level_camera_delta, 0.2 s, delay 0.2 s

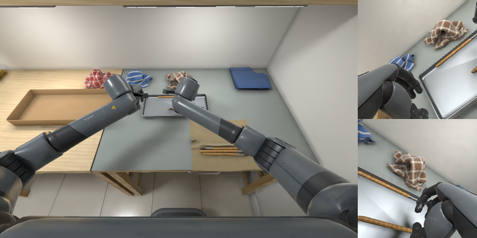R 41 581 522, 0 100 0, 24 0 97, 8, tips 17 29 108, 25 64 109, 6 44 74, -13 40 66. L -191 550 488, 0 100 0, 0 0 -100, 30, tips 17 -24 124, 26 -70 124, 6 -70 124, -13 -40 67. Base. Head 0 54. Camera 629, 0 81 58, 100 0 0

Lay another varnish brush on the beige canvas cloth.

R500510493500492500501i500500500m500500500r500500500 L500500500500500500499t500500500i500500500m500500500r500500500 B500500500
